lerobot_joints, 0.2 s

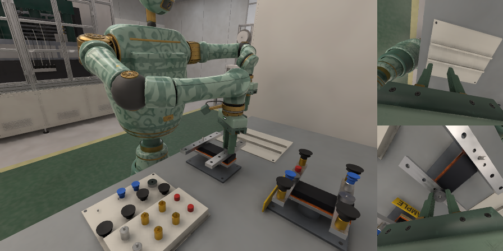R joints 79 13 -81 83 -144 113 153, 490 -28 98, 0 1 -100, -84 54 0, 27. L joints 106 65 -107 129 118 -98 4, 366 271 151, 0 0 -100, 100 1 0, 37. Torso joints 365. Base. Camera 754 -508 393, -63 67 -38, 72 69 2
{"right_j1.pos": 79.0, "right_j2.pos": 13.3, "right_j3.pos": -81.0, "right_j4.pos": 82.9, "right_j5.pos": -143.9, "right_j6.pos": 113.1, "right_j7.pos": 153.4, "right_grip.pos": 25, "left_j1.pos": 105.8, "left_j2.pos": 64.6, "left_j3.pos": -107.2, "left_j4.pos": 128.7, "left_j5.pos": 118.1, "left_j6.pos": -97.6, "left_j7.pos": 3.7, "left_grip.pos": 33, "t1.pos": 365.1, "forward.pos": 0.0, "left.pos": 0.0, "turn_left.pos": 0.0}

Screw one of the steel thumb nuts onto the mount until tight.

{"right_j1.pos": 79.1, "right_j2.pos": 13.5, "right_j3.pos": -80.9, "right_j4.pos": 83.2, "right_j5.pos": -143.9, "right_j6.pos": 113.1, "right_j7.pos": 153.4, "right_grip.pos": 36, "left_j1.pos": 105.8, "left_j2.pos": 64.5, "left_j3.pos": -107.2, "left_j4.pos": 128.7, "left_j5.pos": 118.1, "left_j6.pos": -97.6, "left_j7.pos": 3.7, "left_grip.pos": 33, "t1.pos": 365.2, "forward.pos": 0.0, "left.pos": 0.0, "turn_left.pos": 0.0}
